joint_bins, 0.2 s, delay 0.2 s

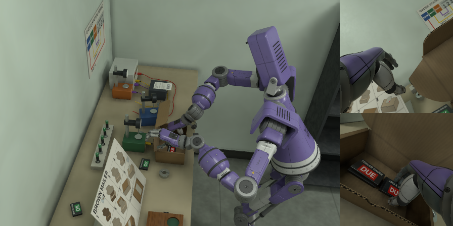R joints 102 16 -102 93 41 -65 81, 536 50 30, 0 0 -100, 98 20 0, 48, tips 15 14 125, 21 76 126, 4 77 126, -13 77 122. L joints 39 64 -19 122 6 -42 62, 575 299 222, 71 -1 -71, -71 1 -71, 60, tips 15 -10 125, 21 -84 125, 4 -84 125, -12 -85 121. Torso joints 458. Base. Camera 216 1538 1425, 18 -76 -62, -96 -27 5

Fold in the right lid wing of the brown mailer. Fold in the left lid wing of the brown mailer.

129 128 128 129 129 127 128 151 128 128 128 128 128 128 128 128 128 128 128 128 128 128 128 128 128 128 128 158 128 128 128 128 128 128 128 128 128 128 128 128 128 128 128 128
